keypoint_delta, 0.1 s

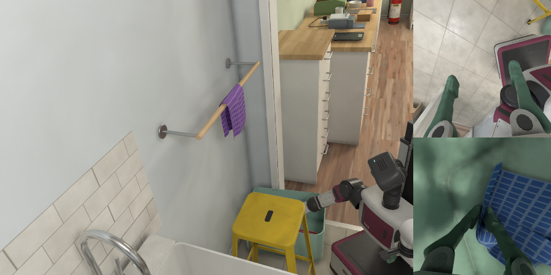R 108 1764 1486, -40 90 -15, 71 41 58, 2. L 526 1156 763, 0 100 0, -34 0 94, 100. Camera 1799, -8 54 84, 99 15 0

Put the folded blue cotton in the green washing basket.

R498502499503502503496498498
